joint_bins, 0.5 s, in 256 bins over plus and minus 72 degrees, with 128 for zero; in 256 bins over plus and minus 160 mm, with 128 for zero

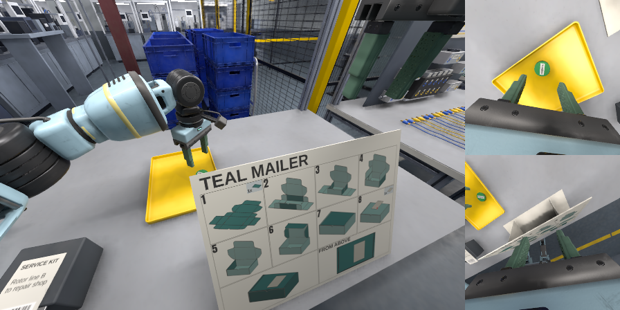R joints 158 38 -84 92 -59 115 -117, 452 -203 358, 0 0 -100, 1 -100 0, 55. L joints 123 21 -81 77 88 -100 -62, 593 110 105, 0 1 -100, -88 47 1, 63. Torso joints 325. Base. Head 0 41. Camera 224 -1 433, 75 0 -66, 0 -100 0

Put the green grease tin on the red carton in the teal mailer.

128 128 128 128 128 128 128 127 127 127 128 126 128 129 125 146 128 128 128 128 128 128
